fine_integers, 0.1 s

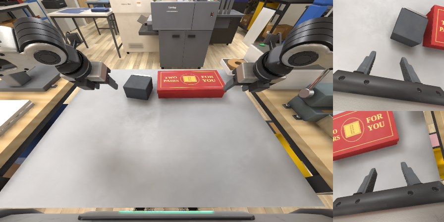R 444 -255 160, 50 0 -86, 0 -100 0, 60. L 456 227 159, 52 -2 -86, -4 -100 1, 60. Base. Head 0 50. Camera 117 0 417, 64 0 -77, 0 -100 0
44446,-25455,15976,-30290,63,-8193,5998,45608,22676,15946,30119,-521,8376,6029,0,0,0,-2,8717

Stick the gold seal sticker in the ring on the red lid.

44447,-25461,15983,-30298,68,-8197,5998,44507,24412,16065,30365,-53,8124,6029,-6,4,3,-30,8720
